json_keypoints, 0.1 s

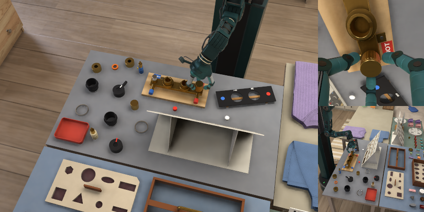R 343 -27 74, 1 1 -100, -83 56 0, 44, tips 0 -30 152, 26 15 153, -26 15 152. Base. Camera 1197 227 1321, -46 -25 -85, -43 90 -3
{"arm": {"points": [342.0, -27.3, 194.2, 369.3, -44.5, 74.2, 316.0, -8.9, 74.1], "thumb": [0.0, -30.5, 152.5], "index": [26.2, 15.1, 152.7], "middle": [-26.2, 15.1, 152.5]}, "base": [0.0, 0.0, 0.000]}

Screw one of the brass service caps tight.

{"arm": {"points": [342.3, -26.9, 194.0, 369.6, -44.3, 74.1, 316.0, -8.9, 73.9], "thumb": [0.0, -30.1, 152.4], "index": [26.4, 14.9, 152.6], "middle": [-26.6, 14.6, 152.4]}}
